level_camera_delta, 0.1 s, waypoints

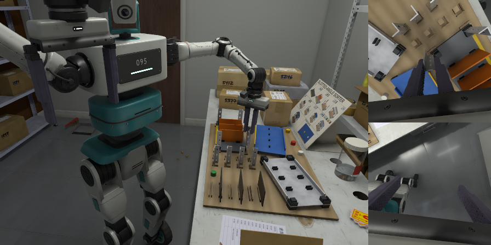R -202 196 478, 0 100 0, -64 0 -76, 128. L 304 535 1029, -1 100 0, -80 0 60, 21. Base. Camera 684, 0 44 90, 100 -1 0

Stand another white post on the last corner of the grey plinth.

R500500500 L495503520500595499479 B500500500
